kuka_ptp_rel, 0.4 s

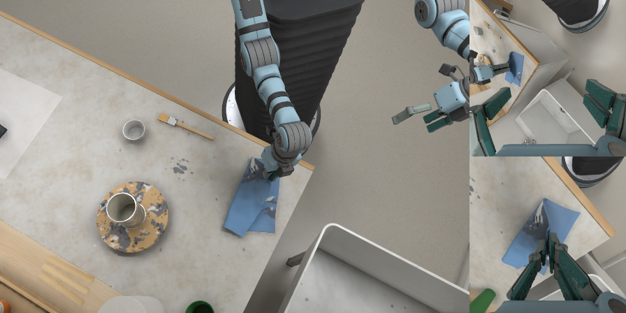R joints 51 0 54 -10 -104 -2, 522 -249 989, 0 -16 -99, 0 99 -16, 4. L joints 68 0 46 33 -114 8, 540 97 1136, -5 -50 -87, 9 86 -50, 120. Torso joints 480. Camera 800 -428 1998, -33 10 -94, 28 96 0

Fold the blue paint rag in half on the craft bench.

R: PTP_REL {A1 -2.38, A2 -1.26, A3 3.39, A4 -1.79, A5 -0.31, A6 -2.83}
R: GRIP(0.0)
L: PTP_REL {A1 0.13, A2 -0.01, A3 -0.33, A4 -0.05, A5 0.16, A6 -0.11}
